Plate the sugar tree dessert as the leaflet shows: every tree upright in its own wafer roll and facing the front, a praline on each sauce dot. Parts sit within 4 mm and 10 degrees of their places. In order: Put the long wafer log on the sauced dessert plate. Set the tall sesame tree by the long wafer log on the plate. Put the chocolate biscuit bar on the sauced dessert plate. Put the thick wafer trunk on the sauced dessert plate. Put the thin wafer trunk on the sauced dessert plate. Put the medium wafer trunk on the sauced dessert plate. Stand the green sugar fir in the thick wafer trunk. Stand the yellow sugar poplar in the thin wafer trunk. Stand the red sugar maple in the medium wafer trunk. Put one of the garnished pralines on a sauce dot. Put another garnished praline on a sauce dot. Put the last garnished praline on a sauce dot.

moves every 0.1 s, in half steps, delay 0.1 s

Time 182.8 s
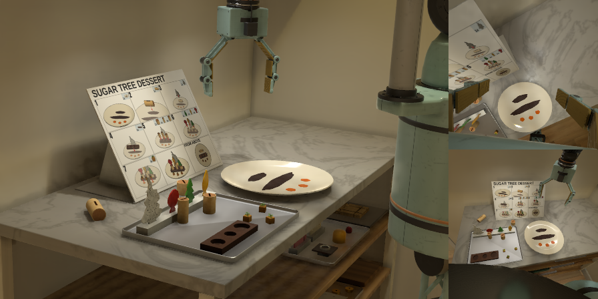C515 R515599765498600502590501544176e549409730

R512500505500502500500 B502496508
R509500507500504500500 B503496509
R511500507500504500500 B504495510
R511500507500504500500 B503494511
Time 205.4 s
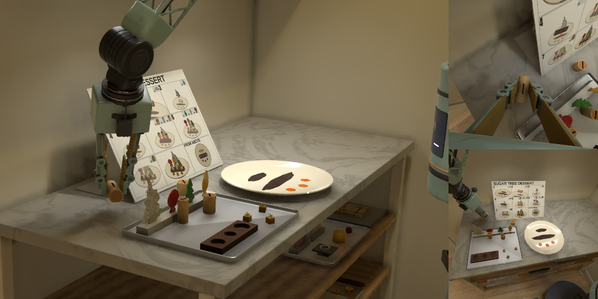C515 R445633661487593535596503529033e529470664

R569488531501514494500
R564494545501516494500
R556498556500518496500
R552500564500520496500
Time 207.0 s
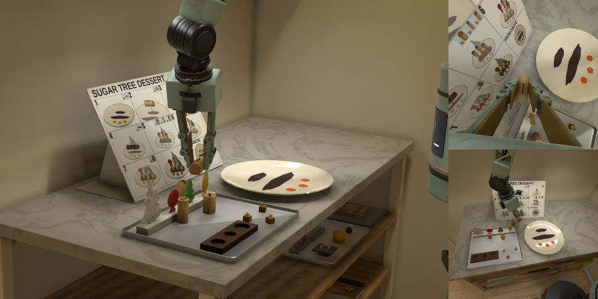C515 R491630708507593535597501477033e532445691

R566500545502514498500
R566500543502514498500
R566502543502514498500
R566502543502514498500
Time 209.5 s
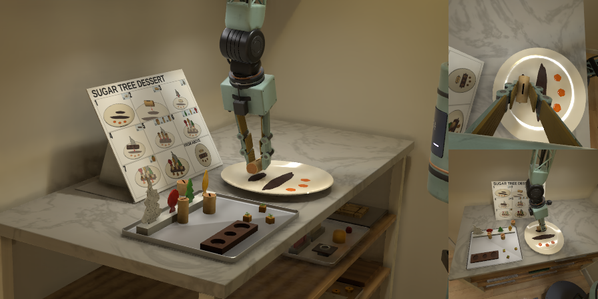C515 R529636734518593533587500451033e531442710

R502486502
R500486502502500500500
R500486502
R500488502
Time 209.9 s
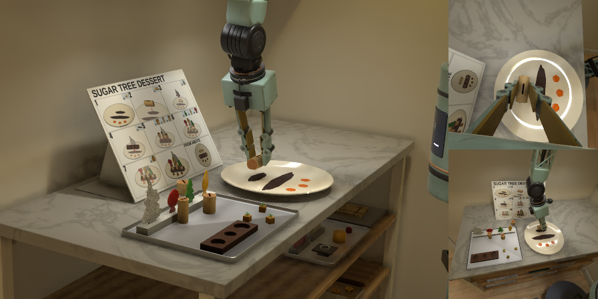C515 R529633734518593533587501451033e532440710

R500490502500498500500
hold
hold
R502500502
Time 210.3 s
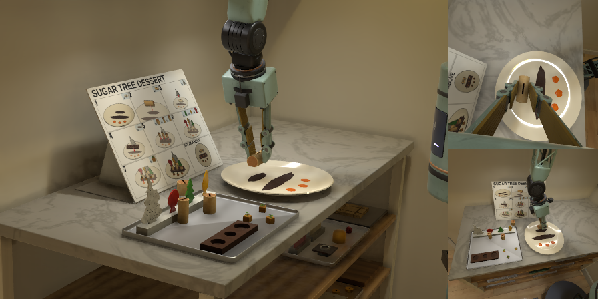C515 R529632734517593533588501452033e534438710

hold
hold
hold
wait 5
R500500500500500502500
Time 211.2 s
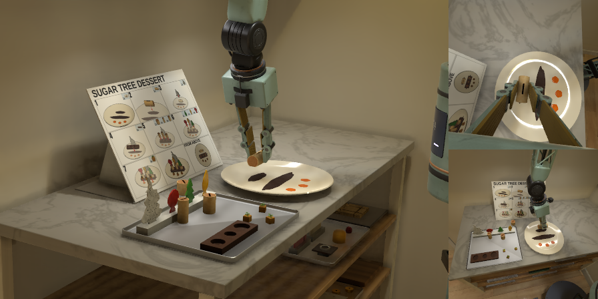C515 R529632734517593533588501452033e534438711

hold
hold
hold
hold
Re504502498
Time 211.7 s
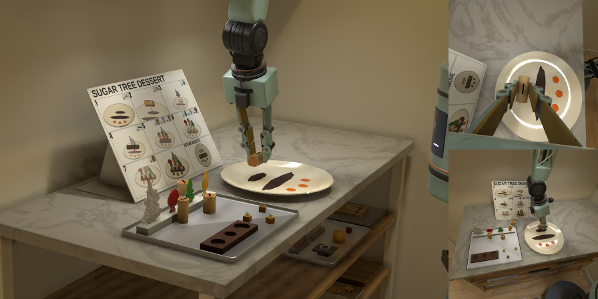C515 R529632734517593533588502452033e534438711

hold
hold
hold
hold
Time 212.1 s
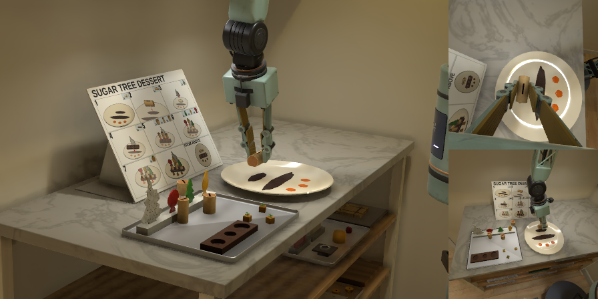C515 R529632734517593533588502452033e534438711

hold
Re504502498
hold
hold
hold
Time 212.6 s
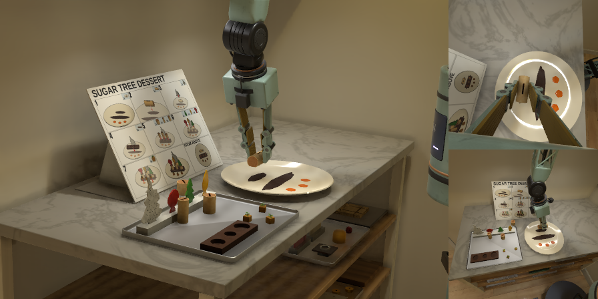C515 R529632734517593533588502452033e535438711

Re504502498
hold
hold
hold
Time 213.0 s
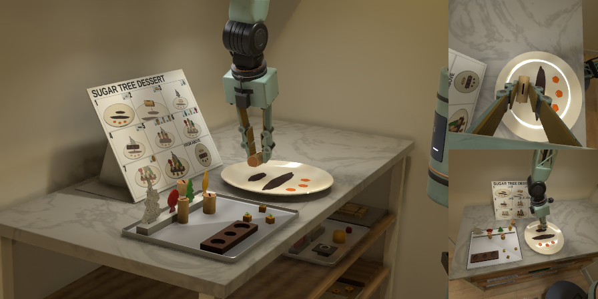C515 R529632734517593533588502452033e535438711

Re504502498
hold
hold
hold
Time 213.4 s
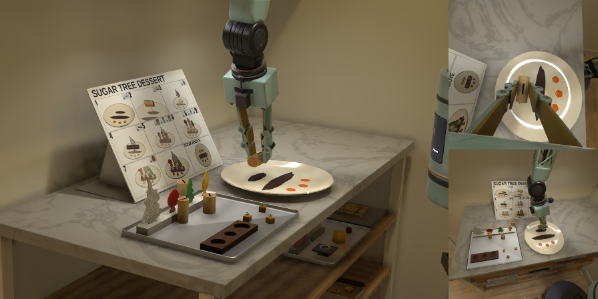C515 R529632734517593533588502452033e536438711

Re504502498
hold
hold
Re504500498
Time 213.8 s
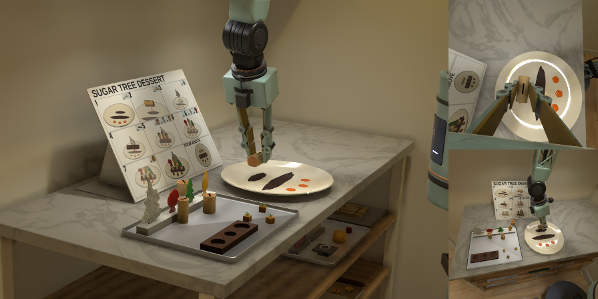C515 R529632734516593533588502452033e537438711

hold
Re506502499
hold
hold
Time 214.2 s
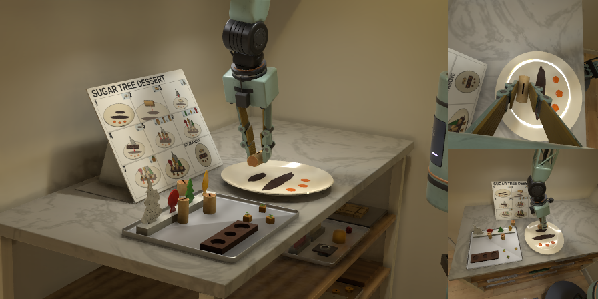C515 R529632734516593533588502452033e537438711

Re504500498
hold
Re506502499
hold
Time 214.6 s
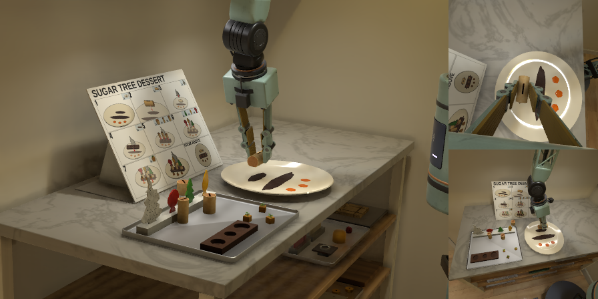C515 R529632734517593533588502452033e538439711

Re506502499
hold
Re506502499
hold
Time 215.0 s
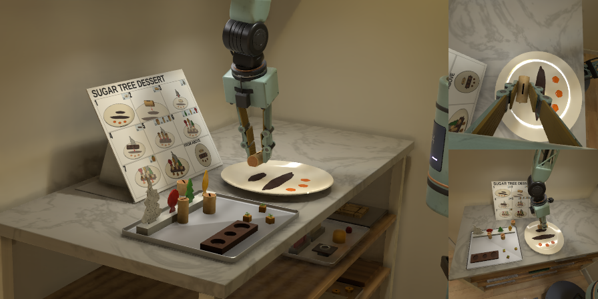C515 R529632734516593533588502452033e539439711

Re506502499
hold
Re506502499
hold
